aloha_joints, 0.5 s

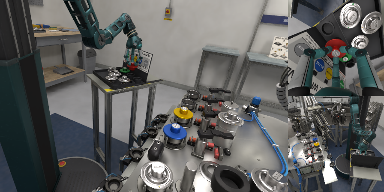R joints -58 24 91 -42 -107 -108, 365 329 62, 0 1 -100, -88 48 0, 22, tips 0 -20 151, 17 10 151, -16 9 151. Torso joints 777. Base. Camera 313 -699 338, 13 89 -43, 99 -9 10
[-1.017, 0.419, 1.589, -0.732, -1.863, -1.891, 0.15, 0.000, -0.020, 0.151, 0.017, 0.010, 0.151, -0.016, 0.009, 0.151, 0.777, 0.000, 0.000, 0.000]

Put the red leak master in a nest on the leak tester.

[-0.745, 0.335, 1.813, -0.748, -1.926, -2.054, 0.05, 0.000, 0.000, 0.142, -0.007, -0.004, 0.136, 0.009, -0.005, 0.136, 0.777, 0.000, 0.000, 0.000]
